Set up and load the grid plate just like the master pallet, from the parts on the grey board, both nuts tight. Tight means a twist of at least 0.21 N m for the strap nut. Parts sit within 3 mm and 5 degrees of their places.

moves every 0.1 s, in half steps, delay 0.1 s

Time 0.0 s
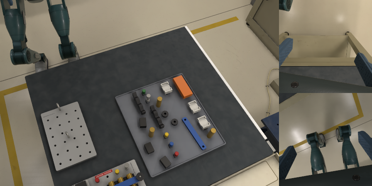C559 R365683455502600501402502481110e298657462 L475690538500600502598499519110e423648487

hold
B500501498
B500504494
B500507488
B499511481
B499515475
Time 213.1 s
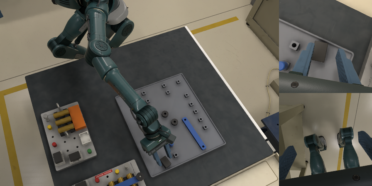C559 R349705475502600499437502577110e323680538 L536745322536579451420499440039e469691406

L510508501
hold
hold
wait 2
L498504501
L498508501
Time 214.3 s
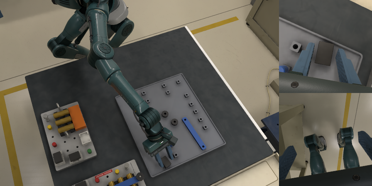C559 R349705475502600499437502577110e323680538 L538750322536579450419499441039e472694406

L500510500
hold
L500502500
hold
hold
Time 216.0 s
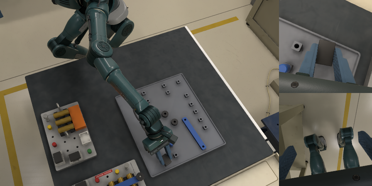C559 R349705475502600499437502577110e323680538 L537746323535579450419499442027e470690406

L445462518502504499500
L433482521502506499500e433454514
L427494522500506500500
L427500522500506500500
L427500522500506500500
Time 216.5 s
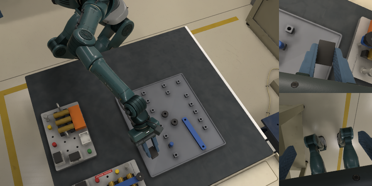C559 R349705475502600499437502577110e323680538 L522738328533579449417499445027e454678409

L427498522500506500500
L425498523502506499500
L425500523502506499500
L424502522501506502500
L426502521501506502500
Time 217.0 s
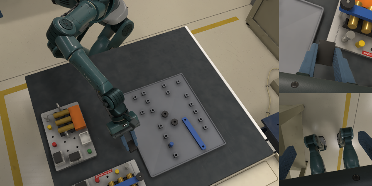C559 R349705475502600499437502577110e323680538 L501738334531579447414500450027e437672415

L426500521500506500500
L426500521500506500500
L427498520500506500500
L430498520500504500500
L428500521500504500500
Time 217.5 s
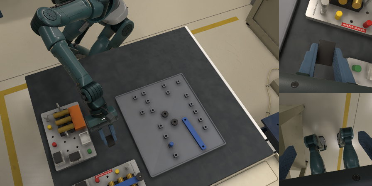C559 R349705475502600499437502577110e323680538 L481738339527579446411500455027e423669424

L427502522500506500500
L428508521500506500500
L433516521500506500500
L448526516
L466534510
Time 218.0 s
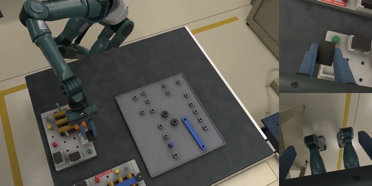C559 R349705475502600499437502577110e323680538 L462740344525579444409500459027e410670433

L482532504
L492522503
L497510499
L500502500
hold
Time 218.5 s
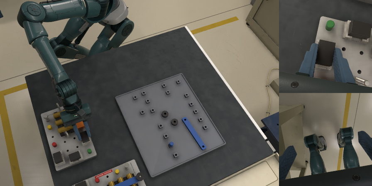C559 R349705475502600499437502577110e323680538 L457747345525579444409500459027e408673434

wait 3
L498500501
hold
L499502503
L501504502
hold
L500504500
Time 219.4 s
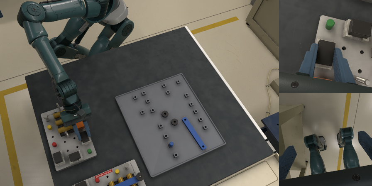C559 R349705475502600499437502577110e323680538 L456748346525579444409500459027e407673434

L499504498
L499504498
L498502501
L499502503
hold
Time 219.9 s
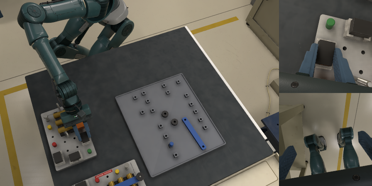C559 R349705475502600499437502577110e323680538 L456749345525579444409500459027e407674434

L500500500
hold
hold
L500502500502500499514
L500502500502500499509
hold
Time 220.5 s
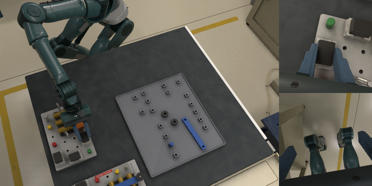C559 R349705475502600499437502577110e323680538 L456749346525579444409500459031e407674434

hold
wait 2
L500490500
L500478500500500500503
L503462501
L508452502500500500496
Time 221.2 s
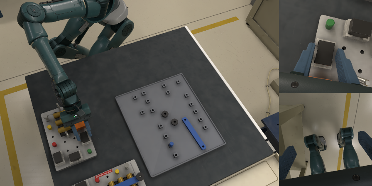C559 R349705475502600499437502577110e323680538 L456747346525580445409500459039e407674434

L528456504501500502500
L554464507504500502500e535460488
L573482507504498502500
L580494507504498502500
L582500507506498501500
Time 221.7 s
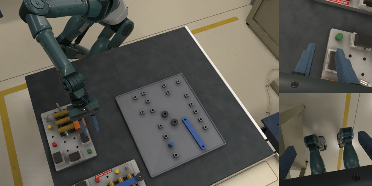C559 R349705475502600499437502577110e323680538 L467737347524581446409500459035e413665433

L581502508506498501500
L578504508504498502500
L580504507505498504500
L581502506507498503500
L581500506506498501500
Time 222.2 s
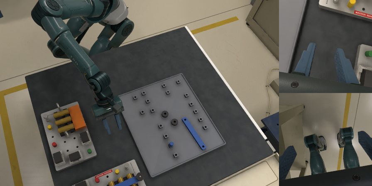C559 R349705475502600499437502577110e323680538 L489738349523584450410499457035e428660425

L580498507504498502500
L580498507504498502500
L581502508506498501500
L581504508506498501500
L580504507504498502500
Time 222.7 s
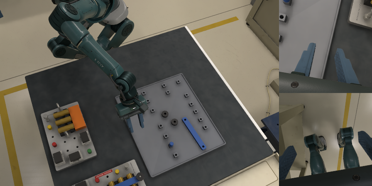C559 R349705475502600499437502577110e323680538 L511738352522587455410500456035e444660418

L580502507504498502500
L578500508506498501500
L578500508506498501500
L579500509504498502500
L582502510504498502500
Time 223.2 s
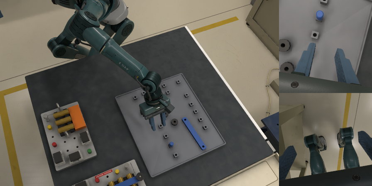C559 R349705475502600499437502577110e323680538 L533738354520589460411500454035e461664414

L581502506504498502500
L582500503504498502500
L583506505503498501500
L580514507503498501500
L567520505503498501500
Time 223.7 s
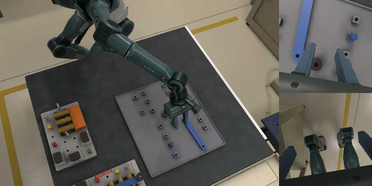C559 R349705475502600499437502577110e323680538 L555739356519591464412499453035e481672413

L553520502
L536516501
L520512502
L510506501
hold
